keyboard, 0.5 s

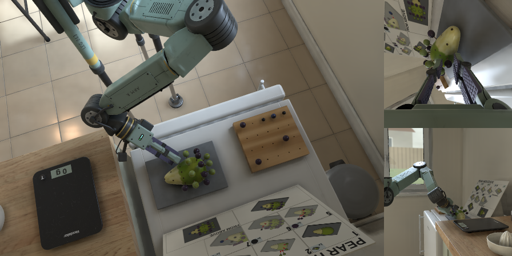R -107 791 183, 73 56 -38, -44 82 36, 25. Base. Camera 1699, -6 94 32, 100 6 0

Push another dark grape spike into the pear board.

> a8 r6 w5
